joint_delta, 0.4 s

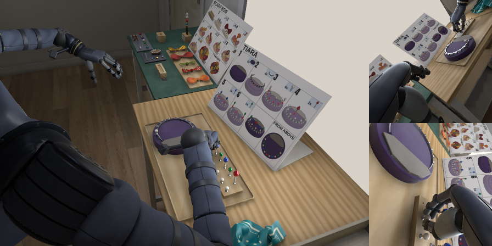R joints 26 33 -46 106 16 -63 8, 547 -148 42, 25 -24 -94, 79 61 5, 6, tips 15 37 124, 23 57 125, 7 57 125, -10 40 62, -21 39 55. L joints 58 69 -72 75 142 -57 -86, 547 365 145, 15 -31 -94, -41 84 -35, 96, tips 15 12 123, 21 -106 124, 4 -106 125, -13 -107 122, -28 -104 102. Torso joints 771. Base. Camera 7 -477 738, 59 47 -66, 63 -78 1

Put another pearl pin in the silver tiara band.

R506500502512506484500494t500504499i500498499m500499499r500501498l500500500 Lt500500500 B500500500
